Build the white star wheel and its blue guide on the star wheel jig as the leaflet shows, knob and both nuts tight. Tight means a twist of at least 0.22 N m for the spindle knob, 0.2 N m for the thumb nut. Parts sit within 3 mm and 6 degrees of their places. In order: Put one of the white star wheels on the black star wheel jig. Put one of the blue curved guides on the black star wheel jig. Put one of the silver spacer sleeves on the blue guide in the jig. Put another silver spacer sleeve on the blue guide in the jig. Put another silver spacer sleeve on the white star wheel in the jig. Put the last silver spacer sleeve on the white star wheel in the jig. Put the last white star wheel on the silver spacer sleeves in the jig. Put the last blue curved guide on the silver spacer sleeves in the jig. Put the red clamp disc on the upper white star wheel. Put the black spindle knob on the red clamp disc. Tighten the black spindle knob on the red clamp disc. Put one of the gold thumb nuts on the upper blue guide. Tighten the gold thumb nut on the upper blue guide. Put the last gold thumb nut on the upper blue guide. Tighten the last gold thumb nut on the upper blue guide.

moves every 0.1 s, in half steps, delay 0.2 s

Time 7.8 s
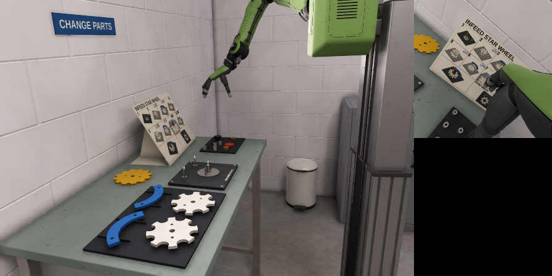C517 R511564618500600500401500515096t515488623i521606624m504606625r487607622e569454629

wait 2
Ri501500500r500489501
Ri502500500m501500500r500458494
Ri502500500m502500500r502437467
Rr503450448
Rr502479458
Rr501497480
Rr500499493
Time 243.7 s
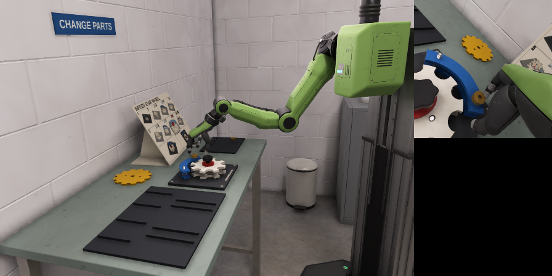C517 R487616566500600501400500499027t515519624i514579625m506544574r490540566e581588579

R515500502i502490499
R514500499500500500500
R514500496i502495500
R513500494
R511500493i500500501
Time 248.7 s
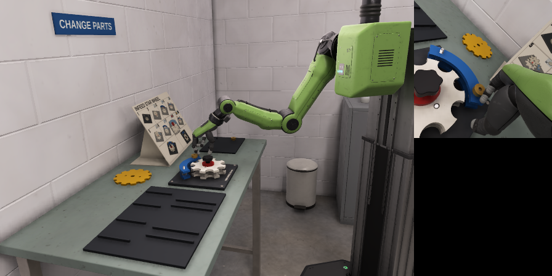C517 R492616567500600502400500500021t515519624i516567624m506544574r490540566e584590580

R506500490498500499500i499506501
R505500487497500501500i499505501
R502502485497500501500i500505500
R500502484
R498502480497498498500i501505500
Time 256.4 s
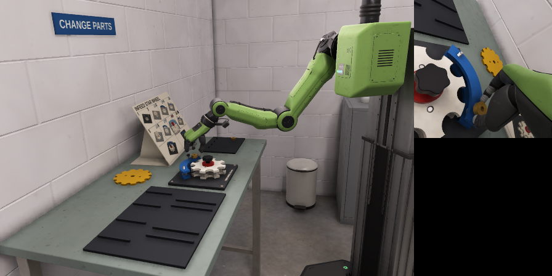C517 R482616563493598520406501467014t515527625i515567625m506544574r490540566e577585575

R500500504481530496500t501505499i500498499
R500500504480530498500t502518495i502486495m500500498r500500498
R500500504480528498500t502524493i503480493m500500497r500500497
R500498504482528499500i503480493m500500497
R500498504481528501500t503522493i503480493m500500497r500500497
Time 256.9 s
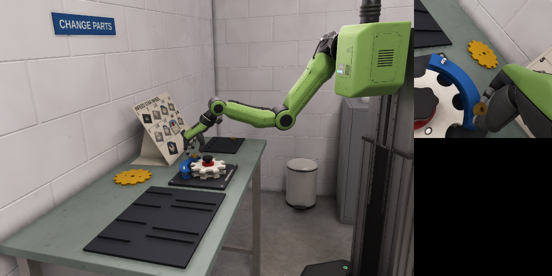C517 R482616563500600504400500492012t515527624i515564625m506544574r490540565e576585576

R501498505480528502500t504521493i503481493m500500497r500500497
R501498505479528504500t504517495i502486495m500500497
R501500505479530504500t506519494i503483494m500500497r500500497
R501500505478530506500t507523492i504479492m500500497
R503500506478528506500t508527491i504476490m500500497r500501497
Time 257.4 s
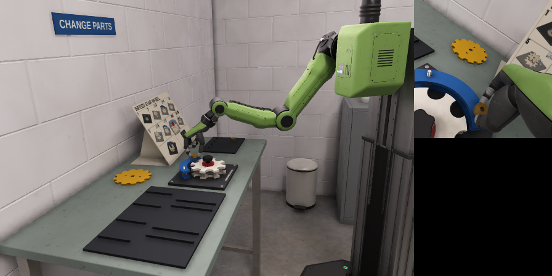C517 R482616563497599484402500521010t511528624i515563625m506544568r490540560e579586578

R501500505477528508500t509530489i504473488m500500497
R501500505475528511500t510533486i505469485m500500497
R502500504481520510500t511536484i507468484m500501498r500501499
hold
Rr500502499
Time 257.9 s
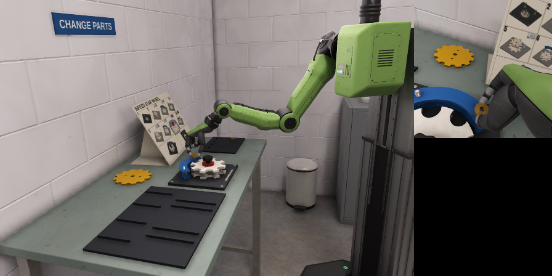C517 R482616563484593467411500545009t510529623i517562625m506544563r490541557e584589581

R499500502500500500500t512535485
Rt512531488i506471486
Rt505515496i502486495r500499500
Rt499500500i500501500
Rt500499500i500502500
R501500503t501498500i500503500
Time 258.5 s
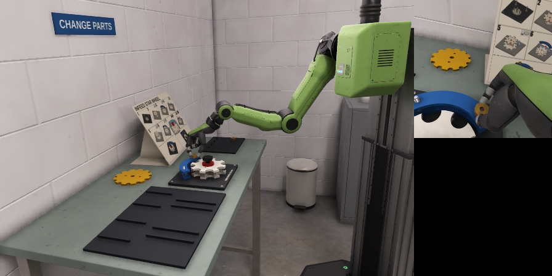C517 R482616563482592466411500546010t510529624i515562625m506545563r490543556e584589581

Rt501497500i500503500
Rt503491500i500509500m500500502r500499504
Rt504492500m500500506r500499505
Rt504495500r500499505
Rm500500506r500499506
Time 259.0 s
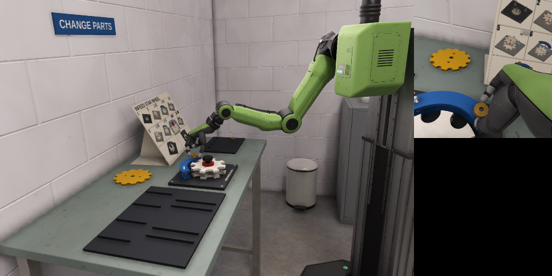C517 R482616564482592466411500546023t512520624i515572625m506545565r490541559e584590581

Rm500499505r500499505
R500500500504494498500m500499505
R499498497512488495500t501501501r500500502
R498498496516482493500
R496498495518478492500
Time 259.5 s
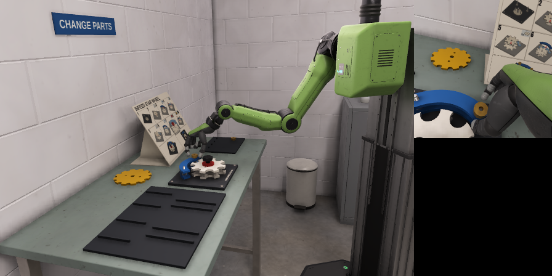C517 R483616564484593467410500544025t514519624i515574625m506544573r490540565e584589581

R498500496521474491500
R497498494523472492500
R499498495522472494500
R498498496521472496500
R499500497521470496500
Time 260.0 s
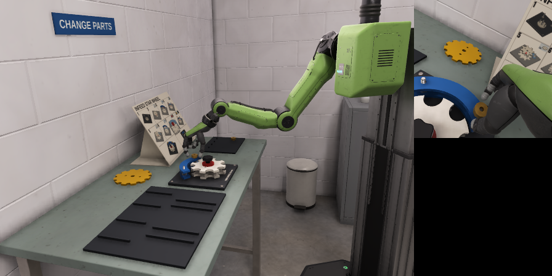C517 R482616563496598483403500523024t515520625i515574625m506544574r490540566e579586579

R499500495520470498500
R499500495519470499500
R500500496521470500500
R502500497520470502500
R503500495520470502500
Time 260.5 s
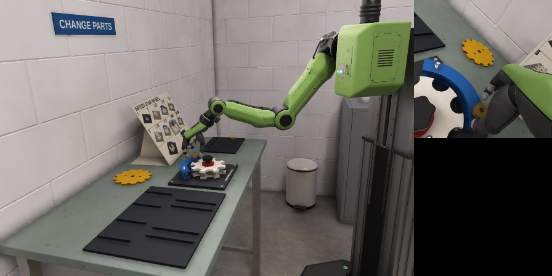C517 R482616563500600503400500494024t515520625i515574625m506544574r490540566e576584576

R503502495519470504500
R503502495520470505500
R504502498519472507500
R504500498519472507500
R504500498518474508500
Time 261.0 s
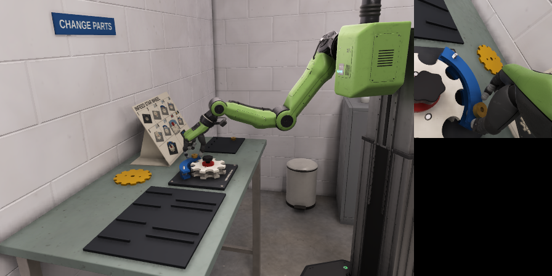C517 R482616563493598520406500467024t515520625i515574625m506544574r490540566e577585575

R502500497517476507500
R502502497514480508500
R502500497512482507500
R503500499509488505500
hold
